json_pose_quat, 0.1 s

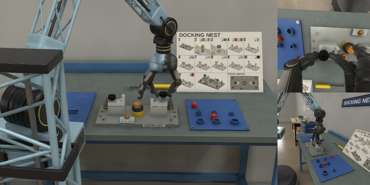R 550 -351 112, 0 -1 -100, -9 100 -1, 27, tips 0 -27 175, 30 95 176, 0 24 178, -30 95 176. Base. Camera -911 -462 750, 91 13 -40, 14 -99 -1
{"arm": {"position": [0.550, -0.351, 0.112], "rotation": [0.000, 0.046, -0.999, 0.004], "gripper": 0.027, "thumb": [0.000, -0.027, 0.175], "index": [0.030, 0.095, 0.176], "middle": [0.000, 0.024, 0.178], "ring": [-0.030, 0.095, 0.176]}, "base": [0.000, 0.000, 0.000]}

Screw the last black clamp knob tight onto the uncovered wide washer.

{"arm": {"position": [0.550, -0.351, 0.106], "rotation": [0.000, 0.042, -0.999, 0.003], "gripper": 0.012, "thumb": [0.000, -0.014, 0.171], "index": [0.030, 0.095, 0.177], "middle": [0.000, 0.004, 0.171], "ring": [-0.030, 0.095, 0.177]}}
